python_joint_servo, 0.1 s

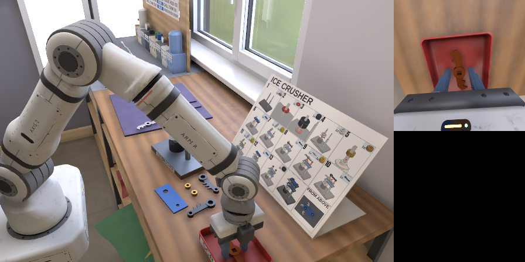R joints 34 32 102 0 45 -129, 506 -303 19, 1 0 -100, 100 8 1, 41. Torso joints 405. Camera 266 -694 643, 29 79 -54, 94 -35 0
arm.servo_j([0.598, 0.563, 1.780, 0.004, 0.790, -2.253])
arm.gripper.move(0.041)
torso.move(0.405)

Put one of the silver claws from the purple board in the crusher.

arm.servo_j([0.598, 0.560, 1.779, 0.004, 0.793, -2.253])
